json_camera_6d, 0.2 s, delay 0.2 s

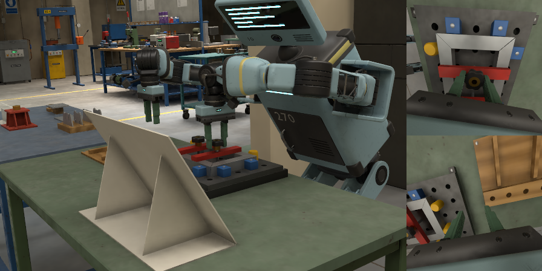R -177 -56 1729, 5 97 22, -57 -16 81, 46. L 40 25 1497, 4 97 22, -91 13 -39, 38. Base. Camera 465, -5 -97 -22
{"right": {"position": [-0.177, -0.056, 1.729], "rotation": [-0.821, 0.164, -0.547, -0.569, -0.156, 0.808], "gripper": 0.046}, "left": {"position": [0.040, 0.025, 1.497], "rotation": [0.412, 0.186, -0.892, -0.910, 0.129, -0.394], "gripper": 0.038}, "base": [0.000, 0.000, 0.000]}

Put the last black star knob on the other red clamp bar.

{"right": {"position": [-0.177, -0.056, 1.729], "rotation": [-0.821, 0.164, -0.547, -0.569, -0.156, 0.807], "gripper": 0.046}, "left": {"position": [0.041, 0.028, 1.498], "rotation": [-0.126, 0.229, -0.965, -0.991, 0.014, 0.133], "gripper": 0.028}, "base": [0.000, 0.000, 0.000]}
